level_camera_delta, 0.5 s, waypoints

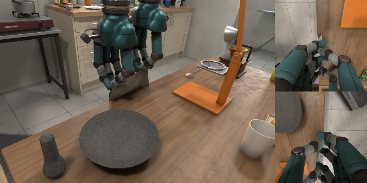R -60 308 581, 1 100 1, -72 0 70, 0, tips 0 -9 229, 37 -6 228, 0 17 238, -37 -6 229. L 43 278 675, 0 100 -1, 71 -1 -71, 0, tips 0 10 229, 37 10 228, 0 -16 237, -37 3 229. Camera 399, 4 52 86, 100 -7 0

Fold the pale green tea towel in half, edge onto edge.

R533546465491501491501t500520489i500501500m500473489r500498498 L554570450491500491500t500479489i500501500m500523490r500502499
